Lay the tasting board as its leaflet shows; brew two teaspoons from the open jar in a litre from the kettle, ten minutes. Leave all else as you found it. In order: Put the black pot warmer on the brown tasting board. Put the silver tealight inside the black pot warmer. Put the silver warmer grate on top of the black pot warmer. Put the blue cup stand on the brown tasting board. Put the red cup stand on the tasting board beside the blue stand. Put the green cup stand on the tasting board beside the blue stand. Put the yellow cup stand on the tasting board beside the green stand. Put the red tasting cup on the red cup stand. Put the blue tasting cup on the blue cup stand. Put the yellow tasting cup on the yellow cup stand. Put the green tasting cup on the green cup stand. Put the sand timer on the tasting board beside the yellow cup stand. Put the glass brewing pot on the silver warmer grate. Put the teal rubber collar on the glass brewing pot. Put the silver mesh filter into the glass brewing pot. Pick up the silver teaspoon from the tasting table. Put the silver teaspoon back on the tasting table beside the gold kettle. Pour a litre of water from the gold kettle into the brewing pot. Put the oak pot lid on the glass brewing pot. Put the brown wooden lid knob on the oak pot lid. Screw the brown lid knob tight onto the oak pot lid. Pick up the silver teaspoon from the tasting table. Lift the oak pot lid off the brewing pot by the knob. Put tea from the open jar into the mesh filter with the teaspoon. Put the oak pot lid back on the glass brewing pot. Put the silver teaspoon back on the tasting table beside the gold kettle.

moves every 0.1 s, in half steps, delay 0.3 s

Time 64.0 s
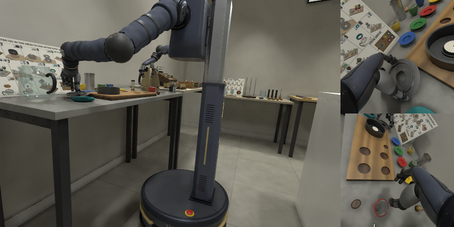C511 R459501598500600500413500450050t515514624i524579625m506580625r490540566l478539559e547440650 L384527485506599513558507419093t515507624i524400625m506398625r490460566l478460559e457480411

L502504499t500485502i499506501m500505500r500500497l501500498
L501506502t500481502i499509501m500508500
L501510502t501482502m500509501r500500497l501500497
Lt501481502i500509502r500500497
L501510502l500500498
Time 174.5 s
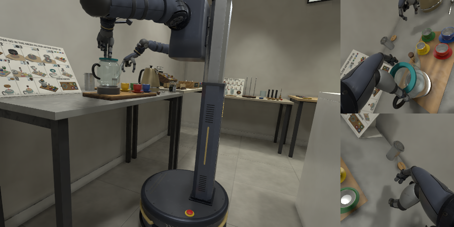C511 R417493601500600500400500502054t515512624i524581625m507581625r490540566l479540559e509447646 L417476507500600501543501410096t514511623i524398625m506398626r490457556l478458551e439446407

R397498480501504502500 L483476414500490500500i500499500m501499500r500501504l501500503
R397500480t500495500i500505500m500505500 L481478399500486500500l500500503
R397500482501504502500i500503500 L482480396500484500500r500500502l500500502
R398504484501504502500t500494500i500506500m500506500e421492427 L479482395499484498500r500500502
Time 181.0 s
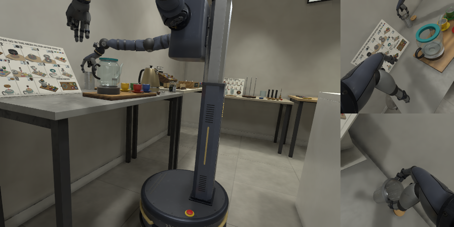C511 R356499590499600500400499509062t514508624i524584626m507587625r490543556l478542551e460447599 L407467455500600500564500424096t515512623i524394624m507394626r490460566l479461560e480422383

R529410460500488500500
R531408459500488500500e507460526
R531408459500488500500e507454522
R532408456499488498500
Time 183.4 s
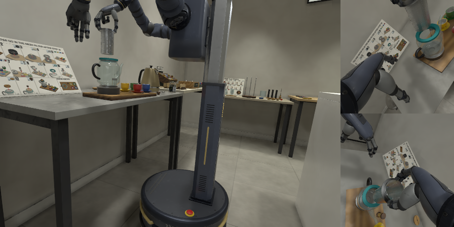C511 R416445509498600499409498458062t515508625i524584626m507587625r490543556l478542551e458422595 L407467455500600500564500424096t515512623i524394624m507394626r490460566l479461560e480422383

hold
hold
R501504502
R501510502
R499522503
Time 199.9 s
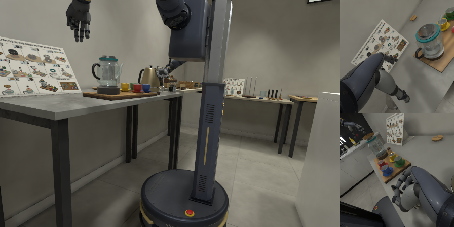C511 R489502615526550418404506473000t517536606i519554607m506543568r490541561l478540555e562433648 L407467455500600500564500424096t515512623i524394624m507394626r490460566l479461560e481422383

R531448561502496499500
R534454566
R535462568499496498500
R538468571499496498500
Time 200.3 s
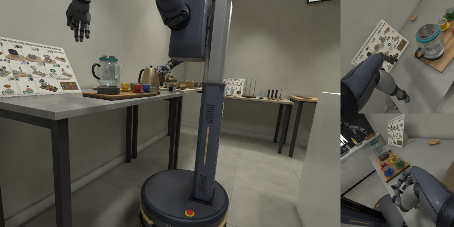C511 R493493624527551418404506471000t517536606i519554607m506543568r490541561l478540555e566430646 L407466455500600500564500424096t515512623i524394624m507394626r490460566l479461560e481422383

R538474571499496498500
R538478571500496500500
R534484566500496500500
R526494550
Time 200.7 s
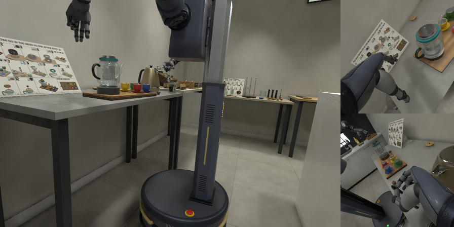C511 R501484639530551419405507469000t517536606i519554607m506543568r490541561l478540555e568429645 L407466455500600500564500423096t515512623i524394624m507394626r490460566l479461560e481422383

R516502530
R507502515
hold
R499500498500498500500
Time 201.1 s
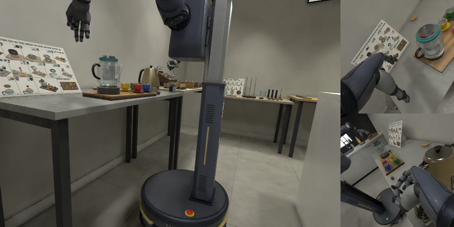C511 R508480653531551420406507468000t517536606i519554607m506543568r490541561l478540555e565431647 L407466455500600500564500424096t515512623i524394624m507394626r490460566l479461560e481422383

hold
R500502500
R500506500504504502500
R500512500508510505500
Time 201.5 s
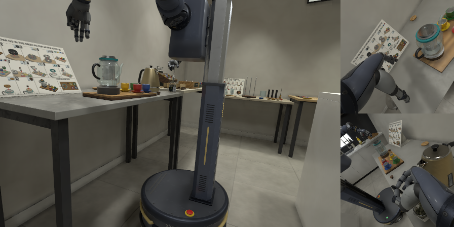C511 R509480655532551420406507467000t517536606i519554607m506543568r490541561l478540555e563431647 L407466455500600500564500424096t515512623i524394624m507394626r490460566l479461560e481422383

R502522499508508505500
R502530499
R498534501503500501500
R499536503506500501500
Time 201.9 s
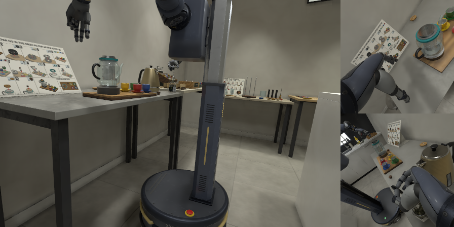C511 R509482655528553420405506470000t517536606i519554607m506543568r490541561l478540555e565430647 L407466455500600500564500424096t515512623i524394624m507394626r490460566l479461560e481422383

R501536502506500501500
R502538499506500501500
R501540497510500501500
R501538497513500501500
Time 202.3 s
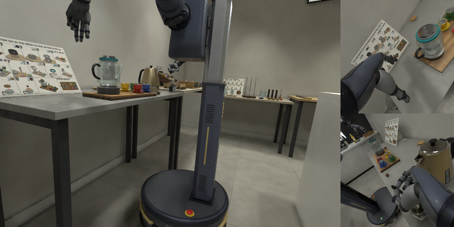C511 R509491656527557422404506471000t517536606i519554607m506543568r490541561l478540555e563432647 L407467455500600500564500423096t515512623i524394624m507394626r490460566l479461560e480422383

R501530494515500502500
R502522492518500503500
R504514488522500505500e535484488
R504506483526500507500e545480481
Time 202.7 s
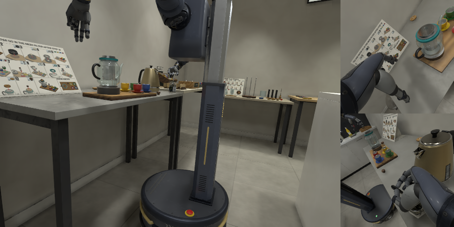C511 R509498655526562426404507472000t518536606i519554607m506543568r490541561l478540555e563432647 L407466455500600500564500424096t515512623i524394624m507394626r490460566l479461560e481422383

R502502480528500506500e547478477
R503498479527502505500
R504496481525500506500
R504494481525500506500t500504498
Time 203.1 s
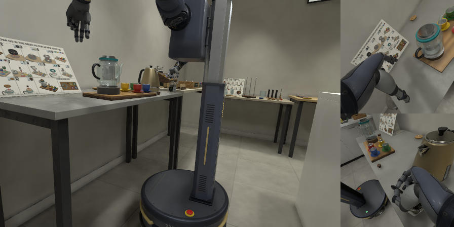C511 R510502653523576439404508473000t518536606i519554607m506543568r490541561l478540555e572427643 L407466455500600500564500424096t515512623i524394624m507394626r490460566l479461560e480422383

R503492482521500503500
R503488482518500503500
R504488483517500504500
R504490483517500504500
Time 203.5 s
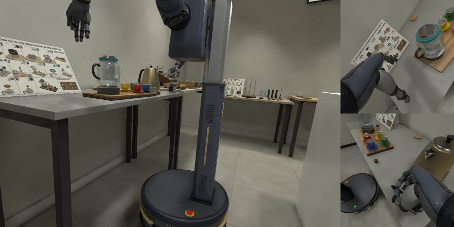C511 R510502649521586453404509475000t518536606i519554607m506543568r490541561l478540555e579424639 L407466455500600500564500424096t515512623i524394624m507394626r490460566l479461560e480422383

R503498482521500503500
R503508482527500505500
R504512483528500506500
R505512485528500506500
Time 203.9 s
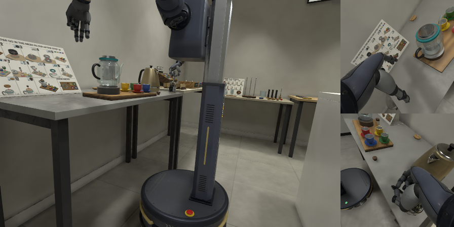C511 R511500646519592465404510476000t517536606i519554608m506543568r490541561l478540555e585420634 L407466455500600500564500424096t515512623i524394624m507394626r490460566l479461560e480422383

R503512486527500505500
R501512487528500504500
R503514489529500505500
R503514489528500506500
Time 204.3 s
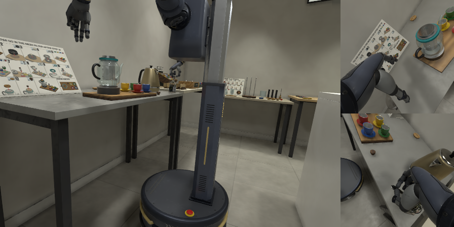C511 R512503643514598488403512478000t517536606i519554608m506543568r490541561l478540555e591414628 L407466455500600500564500424096t515512623i524394624m507394626r490460566l479461560e480422383

R501508490525500506500
R500502493521500503500
R500500496514500503500
R501498497508500502500
